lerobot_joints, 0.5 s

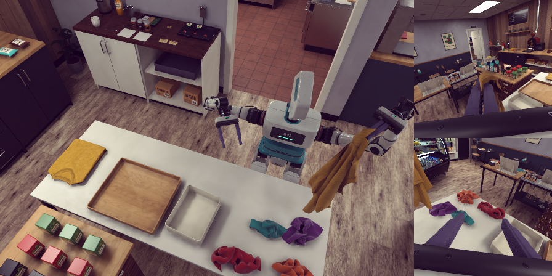R joints 134 96 -82 127 115 -71 8, 392 -284 435, 73 50 -47, 57 -82 0, 89. L joints 136 48 -43 66 97 -93 4, 417 303 782, 80 -58 -14, -58 -81 0, 4. Torso joints 330. Base. Camera 1392 -43 1721, -59 -23 -77, -36 93 -1
{"right_j1.pos": 134.1, "right_j2.pos": 96.1, "right_j3.pos": -82.0, "right_j4.pos": 127.2, "right_j5.pos": 115.0, "right_j6.pos": -70.7, "right_j7.pos": 7.7, "right_grip.pos": 70, "left_j1.pos": 135.8, "left_j2.pos": 48.5, "left_j3.pos": -42.8, "left_j4.pos": 65.6, "left_j5.pos": 96.7, "left_j6.pos": -93.1, "left_j7.pos": 3.7, "left_grip.pos": 3, "t1.pos": 330.0, "forward.pos": 0.0, "left.pos": 0.0, "turn_left.pos": 0.0}

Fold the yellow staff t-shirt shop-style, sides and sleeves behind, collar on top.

{"right_j1.pos": 134.1, "right_j2.pos": 96.1, "right_j3.pos": -82.0, "right_j4.pos": 127.2, "right_j5.pos": 115.0, "right_j6.pos": -70.7, "right_j7.pos": 7.7, "right_grip.pos": 70, "left_j1.pos": 135.8, "left_j2.pos": 48.5, "left_j3.pos": -42.7, "left_j4.pos": 65.7, "left_j5.pos": 96.6, "left_j6.pos": -93.0, "left_j7.pos": 3.8, "left_grip.pos": 0, "t1.pos": 330.0, "forward.pos": 0.0, "left.pos": 0.0, "turn_left.pos": 0.0}
